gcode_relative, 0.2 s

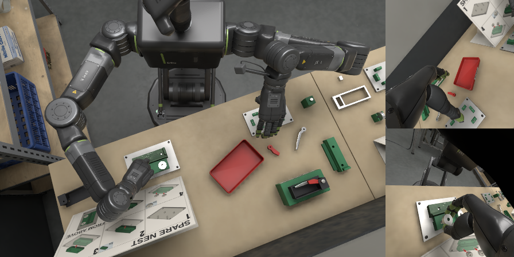R 512 -140 77, -1 0 -100, -91 42 1, 22, tips 14 28 124, 24 64 125, 7 64 125, -10 43 55, -22 42 51. L 340 254 204, 0 0 -100, -100 -2 0, 96, tips 15 12 123, 21 -106 124, 4 -106 125, -13 -107 122, -28 -104 102. Base. Camera 574 45 1009, -23 0 -97, -1 100 0

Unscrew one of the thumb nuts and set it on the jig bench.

T1 G91 G1 X4.3 Y-20.5 Z1.7 A0.0 B0.0 C0.0 S6.3
T1 M100 (thumb) 1.0 1.9 -0.6
T1 M100 (index) -0.2 -1.4 -0.5
T1 M100 (middle) 0.4 -1.0 -0.1
